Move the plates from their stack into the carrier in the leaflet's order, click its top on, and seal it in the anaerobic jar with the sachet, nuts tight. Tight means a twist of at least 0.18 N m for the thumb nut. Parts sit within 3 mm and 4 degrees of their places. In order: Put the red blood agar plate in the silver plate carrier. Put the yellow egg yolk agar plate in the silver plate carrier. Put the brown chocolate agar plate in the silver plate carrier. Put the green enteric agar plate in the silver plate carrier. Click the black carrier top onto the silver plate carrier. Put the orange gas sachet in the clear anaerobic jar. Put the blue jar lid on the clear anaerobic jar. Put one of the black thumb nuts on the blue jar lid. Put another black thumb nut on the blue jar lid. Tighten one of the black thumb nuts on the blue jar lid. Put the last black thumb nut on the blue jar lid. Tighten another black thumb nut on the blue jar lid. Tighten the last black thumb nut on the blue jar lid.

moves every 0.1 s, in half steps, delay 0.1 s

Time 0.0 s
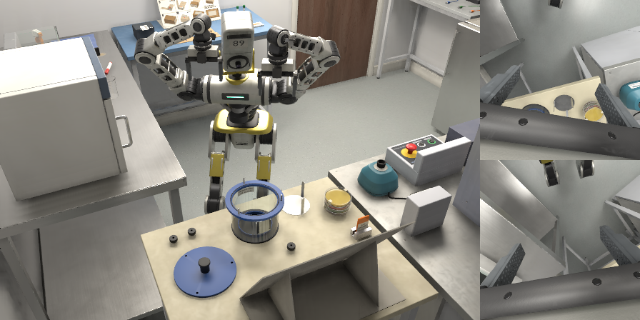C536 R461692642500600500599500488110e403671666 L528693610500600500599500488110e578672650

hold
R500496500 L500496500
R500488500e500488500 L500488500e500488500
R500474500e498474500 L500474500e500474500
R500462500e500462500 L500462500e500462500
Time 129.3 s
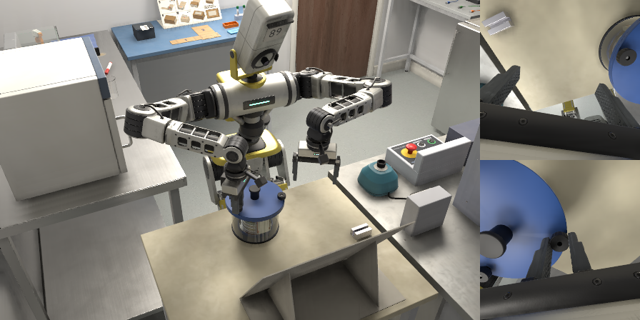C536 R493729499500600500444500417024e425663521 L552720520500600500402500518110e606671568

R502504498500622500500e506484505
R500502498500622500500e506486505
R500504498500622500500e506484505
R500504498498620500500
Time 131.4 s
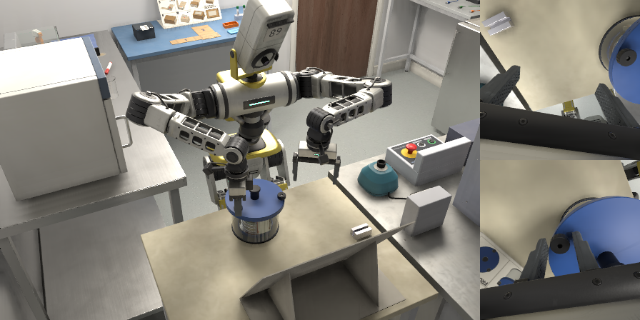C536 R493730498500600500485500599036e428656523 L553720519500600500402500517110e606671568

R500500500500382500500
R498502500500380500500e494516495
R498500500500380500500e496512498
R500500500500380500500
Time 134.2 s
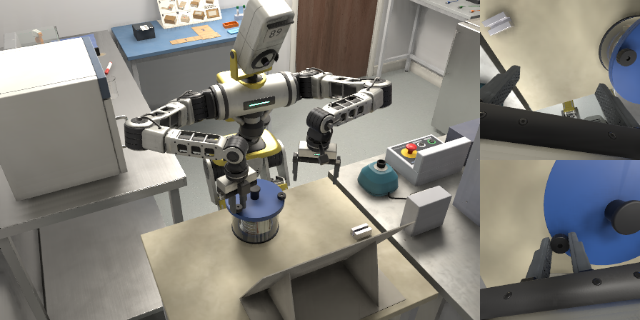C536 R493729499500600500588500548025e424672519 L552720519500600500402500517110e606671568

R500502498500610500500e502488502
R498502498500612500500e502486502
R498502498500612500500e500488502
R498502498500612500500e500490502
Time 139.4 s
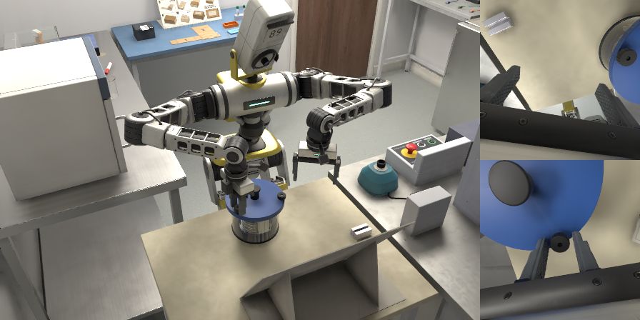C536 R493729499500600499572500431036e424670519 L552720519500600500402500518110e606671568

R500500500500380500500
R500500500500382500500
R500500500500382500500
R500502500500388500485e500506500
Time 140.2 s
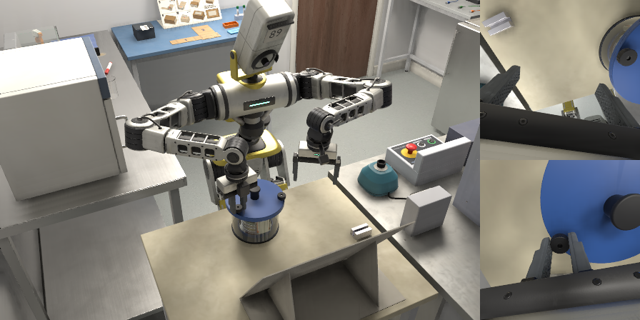C536 R493730498500600500585500552024e424672519 L553720519500600500402500517110e606671568

R500498500500550500495
R500498500500594500500
R498498500500616500500e500488502
R498498500500618500500e500486502
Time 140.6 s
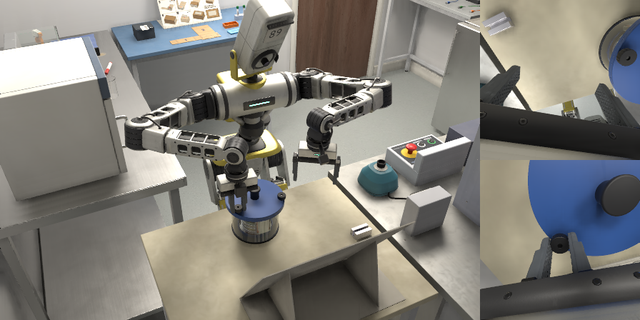C536 R493730498500600500600500508024e424671519 L553720519500600500402500517110e606671568

R498500500500618500500e502488502
R498500500500620500500e502490502
R498500500500620502500e502490502
R498500500500620502500e502490502
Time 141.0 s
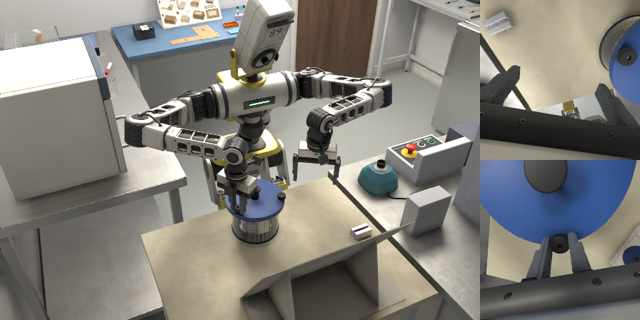C536 R493730499500600500570500428024e424669519 L553720519500600500402500517110e606671568

R498500500500620500500e502488504
R498500500500620500500
R498500500500620502500
R498500500500618502500
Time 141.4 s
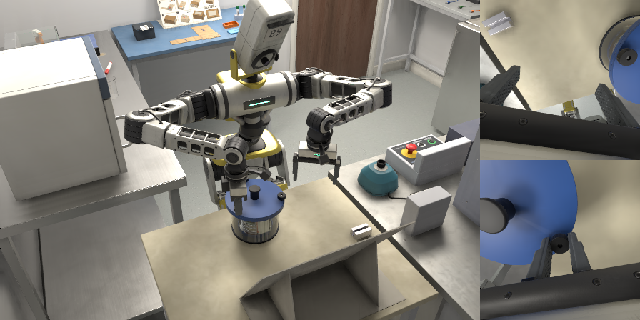C536 R493730498500600500488500401024e424667520 L553720519500600500402500517110e606671568

R498500500500618500500e504484504
R498500502500620500500
R498500502500620500500
R498500500500620500500
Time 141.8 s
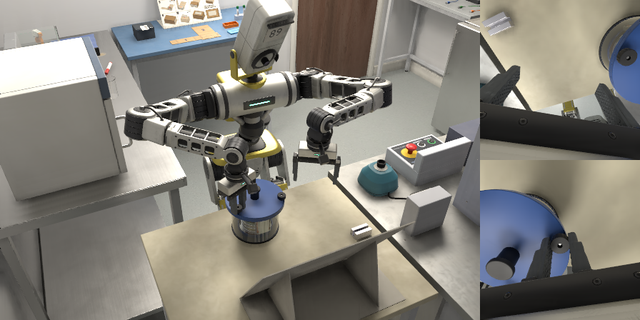C536 R493730498500600500416500446024e425664521 L553720519500600500402500517110e606671568

R500500500500620500500e506482505
R500500500500618500500e508478505
R500500502500618500500
R498500502500620500500
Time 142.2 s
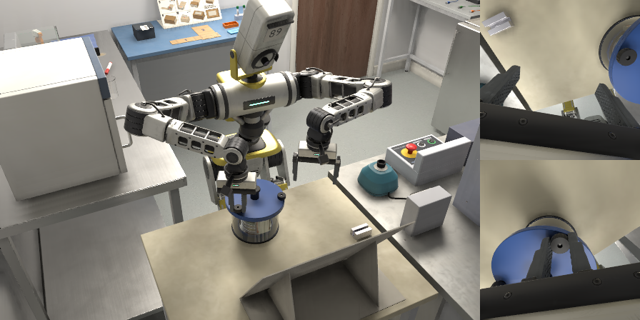C536 R493730498500600500405500531024e426661522 L552720519500600500402500518110e606671568

R500500502500620500500
R500500500500620500500e509480507
R500500500500618500500e509476507
R498500500500610500515e507480507
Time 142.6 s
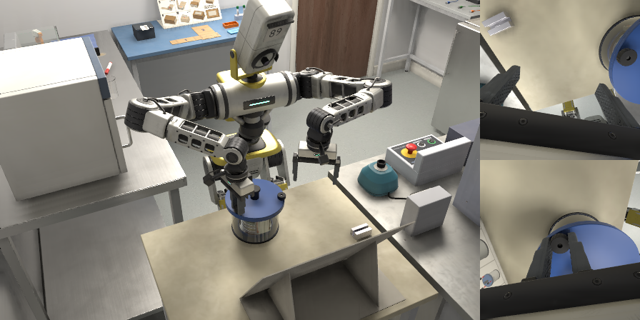C536 R493730498500600500465500593024e427657523 L552720519500600500402500518110e606671568

R498500500500570500512
R500500502500526500500
hold
R500500500500492500500
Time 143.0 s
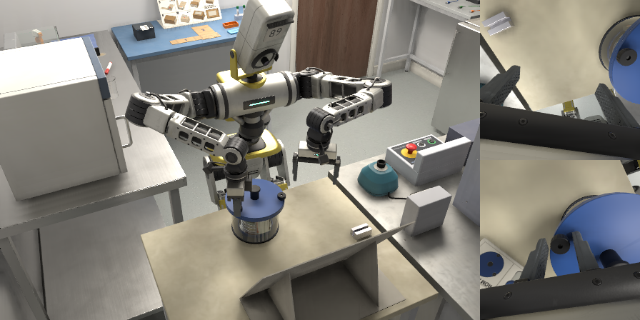C536 R492730498500600500506500600036e428655524 L552720519500600500402500518110e606671568

R500500498500450500500
R500500498500406500500
R500500500500384500500
R500500500500382500500
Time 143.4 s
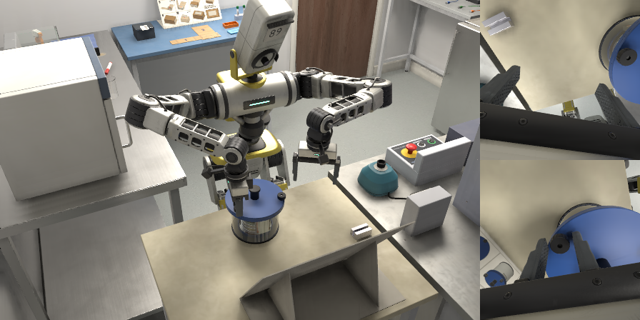C536 R493730498500600500461500592036e426659522 L552720519500600500402500517110e606671568

R500500500500380500500e496514496
R500500500500380500500e498510496
R500500500500380502500
R500500500500382500500
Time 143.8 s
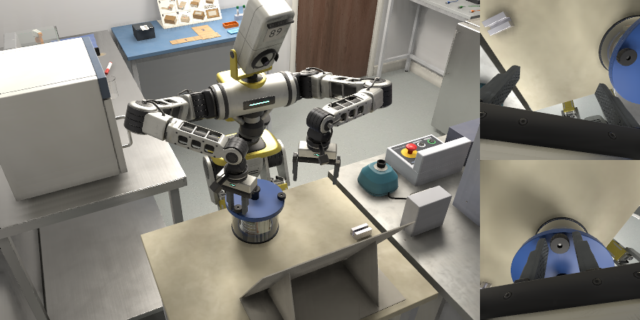C536 R493730498500600500404500527036e426662521 L552720519500600500402500518110e606671568

R500502500500382500500
R500500500500380500500e496512498
R500500500500380500500e498510498
R500498500500380500500e496510498
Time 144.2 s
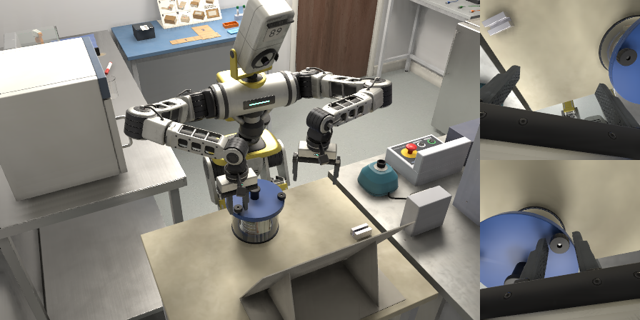C536 R493730498500600500418500443036e425665521 L552720519500600500402500517110e606671568

R500500500500380500500e496512498
R500500500500380500500e496512498
R500500500500382500500e496512498
R500500500500382500500e498512498
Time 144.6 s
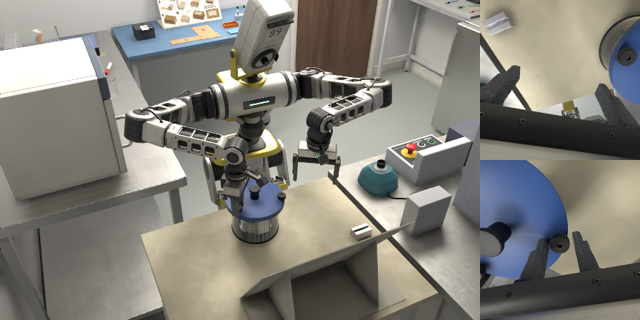C536 R493730498500600499493499400036e424667520 L553720519500600500402500517110e606671568

R500500500500380500500e498512498
R500500500502380500500e498510498
R500500500502380500500e498510498
R500500500500380500500e498510498
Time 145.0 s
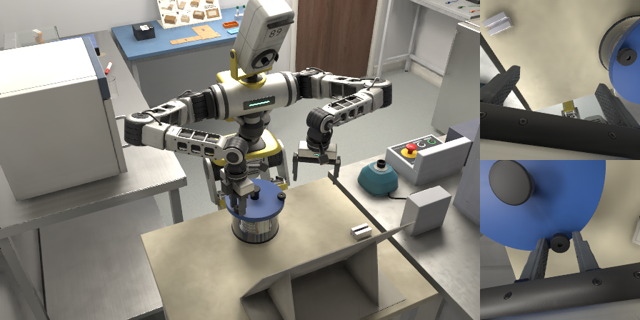C536 R493730499500600500573500431036e424670519 L552720519500600500402500517110e606671568

R500500500500380500500e498510498
R500500500500382500500e500508496
R500500500500382500500e500508498
R500500500500388500485e500508498
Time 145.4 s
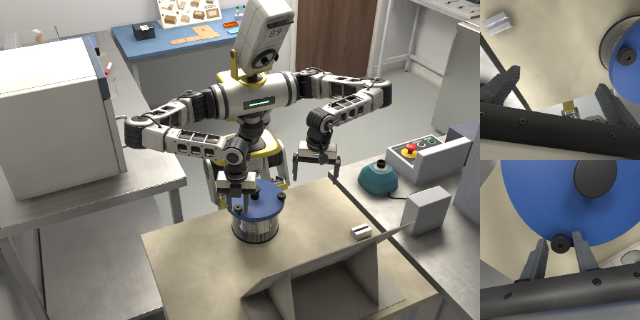C536 R493730498500600500599500513036e424672519 L552720519500600500402500518110e606671568

R500500500500430500500
R500498500500474500500
hold
R500500500500500500496
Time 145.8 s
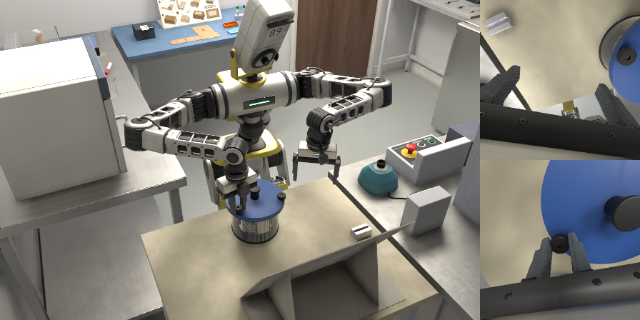C536 R492730498500600500585500553024e423673519 L552720519500600500402500518110e606671568

hold
hold
R500500500500550500500
R500500500500598500500
R500500500500616500500e502488502
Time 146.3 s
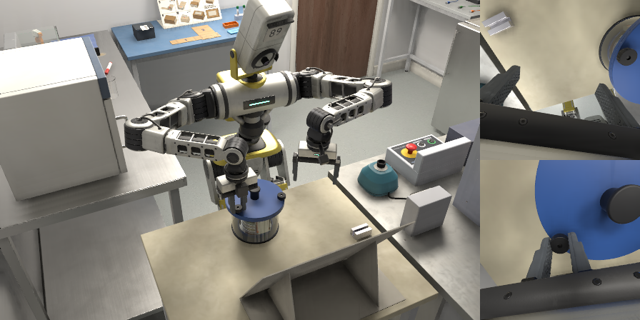C536 R493730499500600500598500521024e423672519 L552720519500600500402500517110e606671568

R500500500500616500500e502486504
R500500500500618500500e502488502
R500500500500618500500e502490502
R500500500500618500500
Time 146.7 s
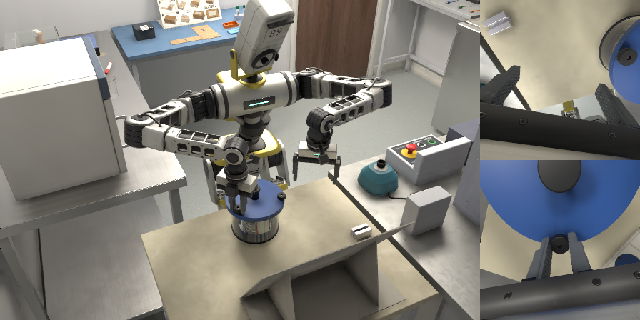C536 R493730499500600500579500438024e424670519 L552720519500600500402500517110e606671568

R500500500500618500500
R498500500500618500500
R498500500500618500500e502486502
R498500500500618500500e504482504
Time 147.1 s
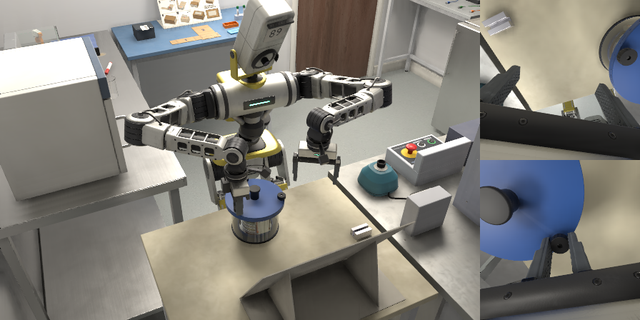C536 R493730498500600500503500400024e424668520 L553720519500600500402500517110e606671568

R498500500500618500500
R498500500500618500500
R498502500500618500500
R498502500500618500500e504484502
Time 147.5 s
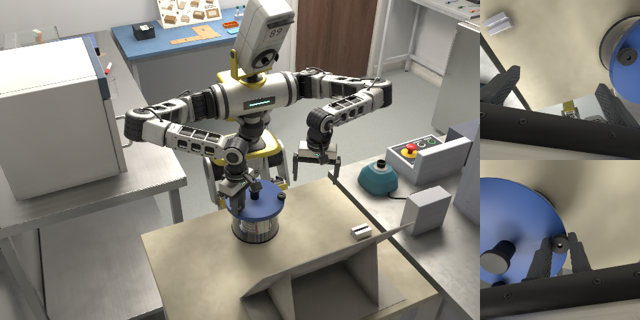C536 R493730498500600500425500433024e424666520 L553720519500600500402500517110e606671568

R498502500500618500500e506482505
R498500500500618500500e506484505
R500500500500618500500e504486504
R500502500500618500500e506486505
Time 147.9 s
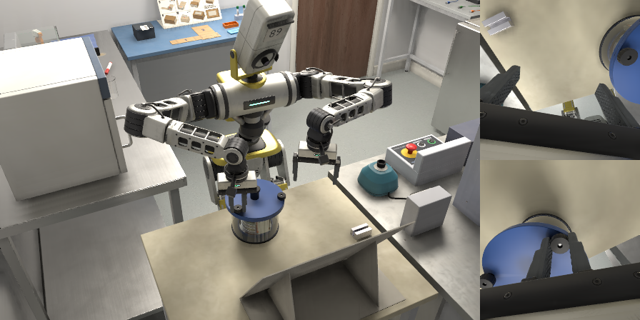C536 R493730498500600500401500515024e426662521 L552720519500600500402500518110e606671568

R500502500500618500500e504486504
R500502500500618500500e504484504
R500502500500616500500e506482505
R500500500500616500500e505482507
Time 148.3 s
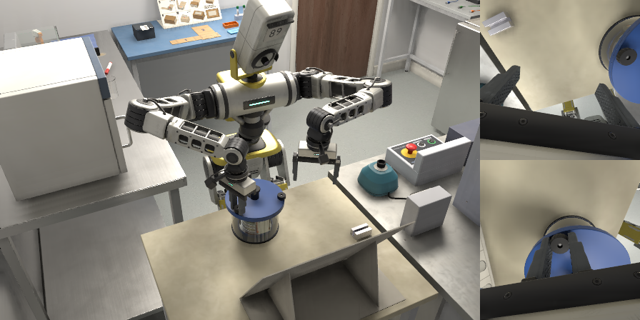C536 R493730498500600500448500585024e427658522 L552720519500600500402500518110e606671568

R500500500500610500514e505484507
R500500500500570500512
R500500500500526500500
hold
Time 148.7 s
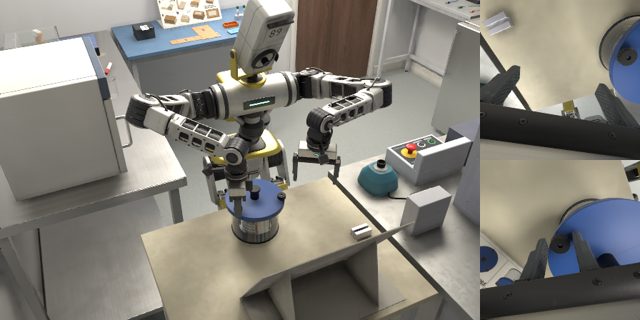C536 R492730498500600500498500600036e428656523 L552720519500600500402500517110e606671568

R500500500500492500500
R500500500500450500500
R500500500500406500500
R500500500500384500500
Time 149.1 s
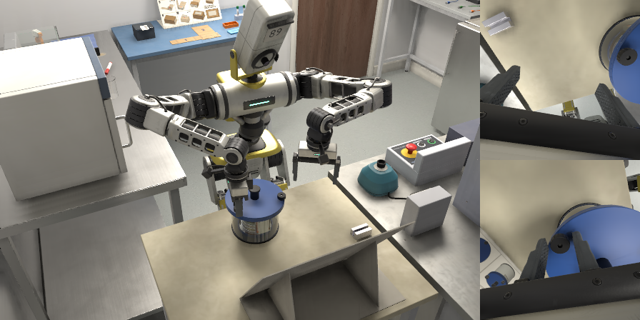C536 R493730498500600500463500593036e427658523 L552720519500600500402500517110e606671568

R500500500500380500500e494514495
R500500500500380500500e496512496
R500500500500380500500e496514496
R500500500500380500500e494516495
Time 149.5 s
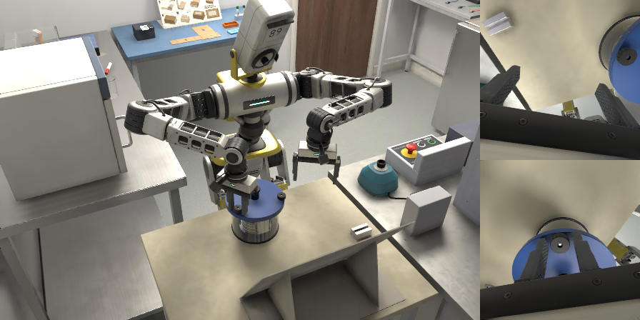C536 R493730498500600500405500530036e426662521 L552720519500600500402500518110e606671568

R500500500500380500500e496514496
R500500500500380500500e496514496
R500500502500380500500e496514496
R500500500500380500500e496514498
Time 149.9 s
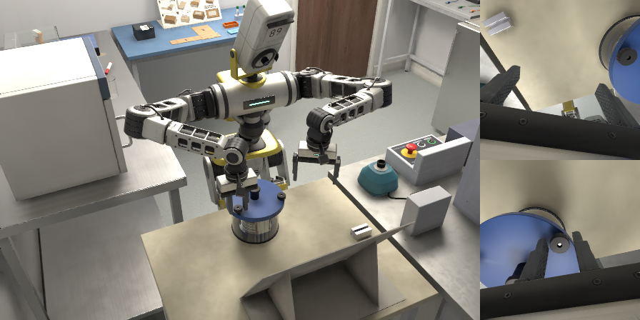C536 R493730498500600500417500445036e425665521 L552720519500600500402500518110e606671568

R500500500500380500500e498514498
R500500500500380500500e498512498
R500500500500380500500e496510496
R498500500500380500500e498512496
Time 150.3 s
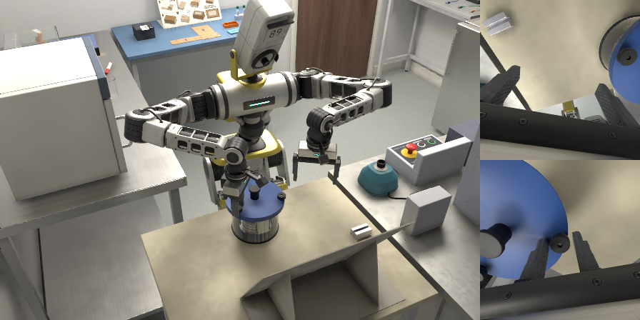C536 R493730499500600500491500400036e424667520 L552720519500600500402500518110e606671568

R500502498500380500500e498512498
R500502500502380500500e500512498
R500500500500380500500e498510498
R500500500500380500500e498510498
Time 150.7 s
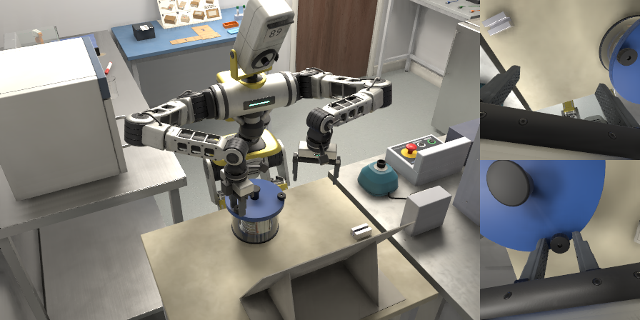C536 R493730498500600500572500430036e424670519 L553720519500600500402500517110e606671568

R502500500500380500500e500510496
R502500500500380500500e500510496
R500500500500380500500e500508498
R498502500500382500500e500510498
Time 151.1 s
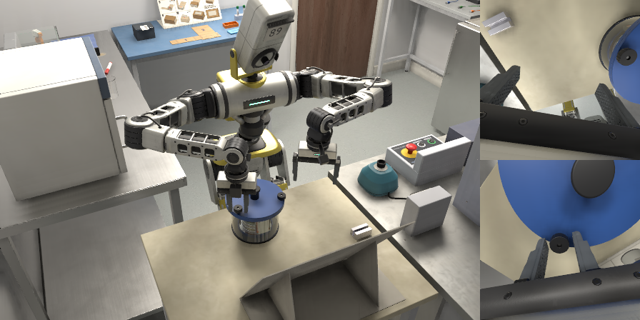C536 R493730498500600500599500512036e424672519 L552720519500600500402500518110e606671568

R500500498500382500500e500510498
R500498500500380500500e500508498
R500500500500388500485e500508498
R500500500500430500500
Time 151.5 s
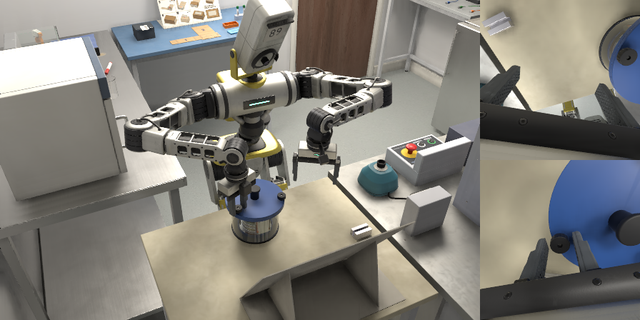C536 R493730498500600500555500583030e423674519 L552720519500600500402500517110e606671568

R500500500500474502500
hold
R500500500500500500500
R500500500500500500495
hold
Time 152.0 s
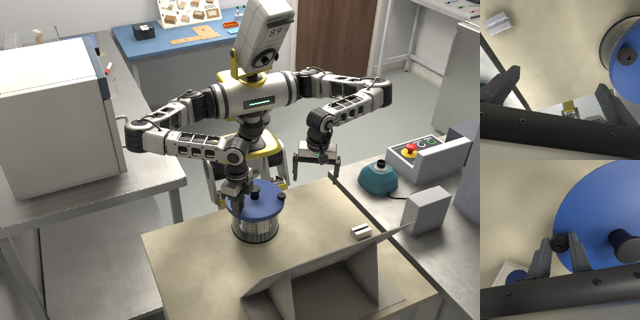C536 R493730498500600500545500589025e424674518 L552720519500600500402500517110e606671568

hold
R500500500500546500500
R500500500500594500500
R500500500500612500500e500490504
R500500500500612500500e500488504
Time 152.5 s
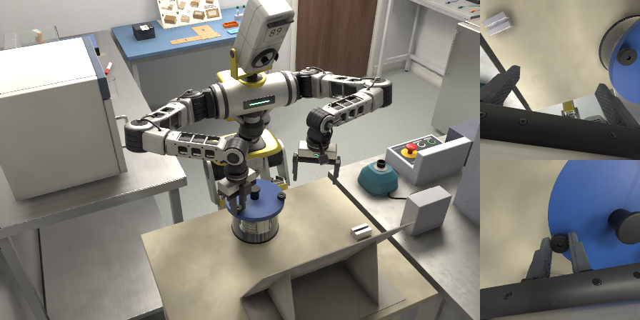C536 R493730498500600500585500553024e424673519 L552720519500600500402500517110e606671568

R500500500500612500500e500490502
R500500500498612500500e500490502
R500500500498612500500e500492502
R500500500500612500500e502492502
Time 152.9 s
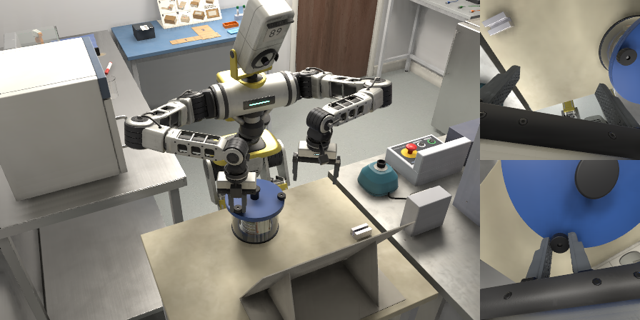C536 R493730498500600500596500473024e424671519 L552720519500600500402500518110e606671568

R500500500500612500500e502490502
R500500500500612500500e502490502
R500502500500612500500e502490502
R500502500500612500500
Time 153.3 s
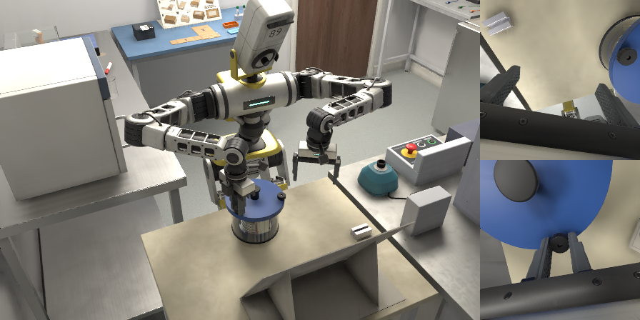C536 R493730498500600500545500411024e424669520 L552720519500600500402500518110e606671568

R500502500500612500500
R500502500500612500500
R500502500500612500500e502486502
R500502500500612500500e502484504
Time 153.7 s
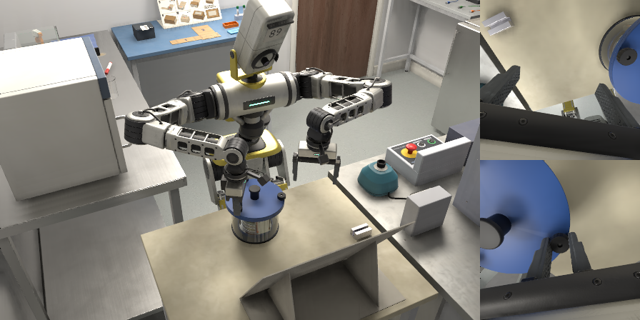C536 R493730498500600500464500407024e424667520 L552720519500600500402500518110e606671568

R500502500500612500500e502488504
R500502500500612500500e502490504
R500502500500612500500e502488502
R500502500500612500500e504488502
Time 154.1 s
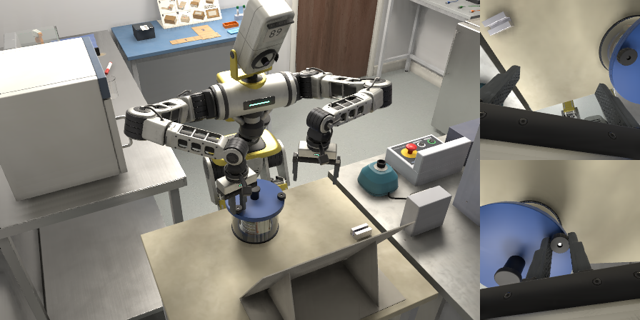C536 R493730498500600500407500463024e425664521 L552720519500600500402500518110e606671568

R500502500500612500500e504486504
R500502500500612500500
R500502500500612500500
R500502500500614500500
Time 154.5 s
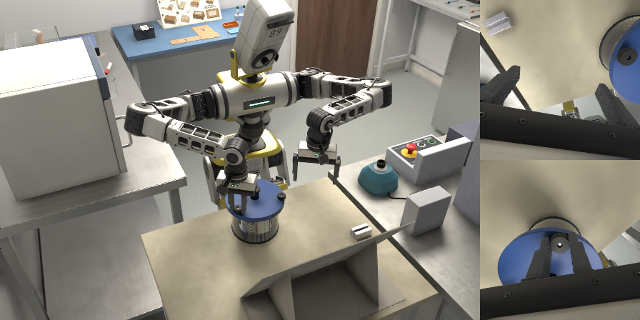C536 R493730498500600500410500543026e426662522 L553720519500600500402500517110e606671568

R500500500500614500500
R498500500500606500500e508480505
R498500500500568500500
R500500500500526500493
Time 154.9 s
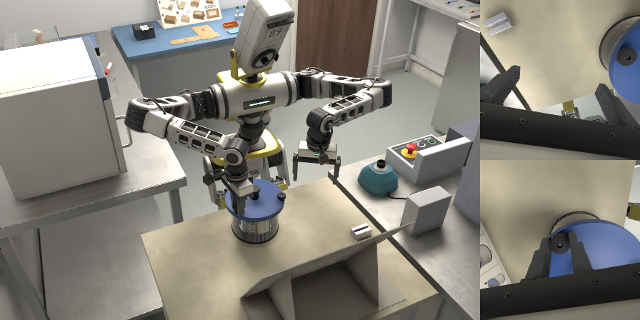C536 R493731498500600500459500591025e427658522 L553720519500600500402500518110e606671568

hold
hold
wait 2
R500500500500500500520
hold
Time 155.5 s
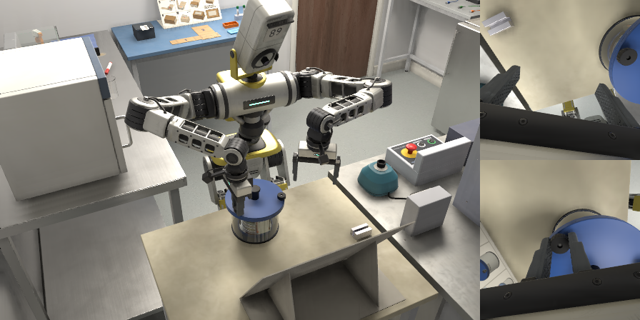C536 R493731498500600500461500592025e427658522 L552720519500600500402500518110e606671568

hold
hold
R500492500
R500480500
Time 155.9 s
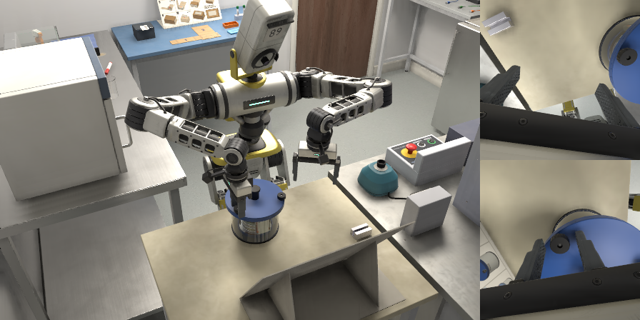C536 R493730498500600500461500592045e427658522 L552720519500600500402500517110e606671568

R486466497
R465452489
R440448478500500500540
R420456471500500500540
